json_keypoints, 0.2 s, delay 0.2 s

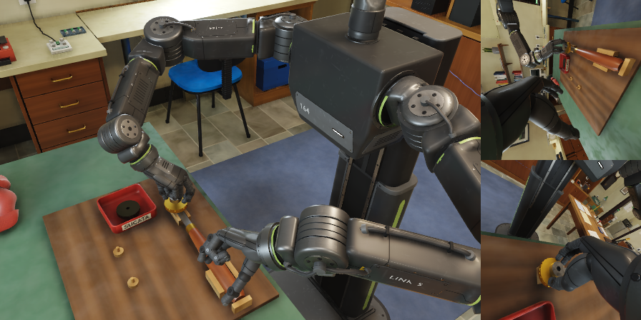R 454 -101 63, -1 0 -100, -79 62 1, 33, tips 12 17 105, 20 62 105, 5 61 105, -9 33 55, -18 33 50. L 513 219 182, 68 -6 -73, 10 100 0, 70, tips 13 2 105, 20 -80 105, 5 -80 105, -8 -34 56, -18 -33 50. Base. Camera 684 566 723, -41 -67 -62, -86 51 1
{"right": {"points": [454.6, -101.2, 182.7, 474.5, -116.7, 62.5, 433.1, -84.4, 62.9], "thumb": [12.5, 16.5, 104.9], "index": [20.1, 61.9, 105.2], "middle": [5.0, 61.4, 104.9], "ring": [-8.6, 33.4, 55.1], "little": [-18.1, 32.8, 50.0]}, "left": {"points": [431.5, 227.0, 270.2, 517.2, 264.0, 182.5, 508.6, 174.5, 182.4], "thumb": [12.9, 2.2, 104.6], "index": [20.1, -80.1, 105.4], "middle": [5.3, -80.4, 105.2], "ring": [-8.0, -34.1, 55.7], "little": [-17.6, -32.7, 50.4]}, "base": [0.0, 0.0, 0.000]}

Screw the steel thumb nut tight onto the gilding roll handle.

{"right": {"points": [455.0, -100.7, 182.7, 471.1, -113.9, 62.6, 438.5, -87.7, 62.7], "thumb": [12.5, 22.5, 103.8], "index": [20.1, 56.9, 105.2], "middle": [5.0, 57.4, 104.9], "ring": [-8.6, 33.4, 55.0], "little": [-17.7, 33.3, 49.7]}, "left": {"points": [431.7, 227.0, 270.2, 517.4, 264.0, 182.4, 508.8, 174.5, 182.3], "thumb": [12.9, 1.7, 104.6], "index": [20.0, -80.3, 105.3], "middle": [5.3, -80.6, 105.2], "ring": [-8.0, -34.1, 55.8], "little": [-17.4, -32.7, 50.5]}, "base": [0.1, 0.0, 0.000]}
